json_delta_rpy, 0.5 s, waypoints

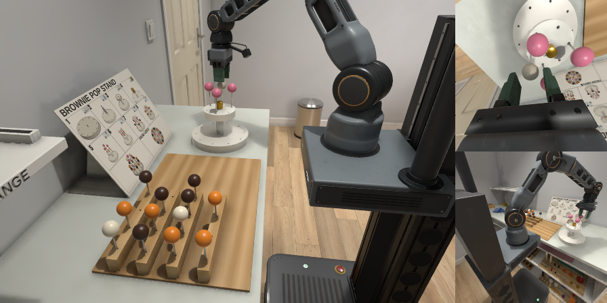R 470 -291 237, 1 0 -100, 20 98 0, 42. Base. Camera 295 760 539, 13 -85 -50, -99 -14 -1

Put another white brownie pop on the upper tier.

{"arm": {"position": {"x": 0.6, "y": 97.7, "z": 24.7}, "rotation": {"roll": 0.2, "pitch": 0.2, "yaw": 12.2}}, "base": {"forward": 0.2, "left": 0.0, "turn_left": 0.0}}
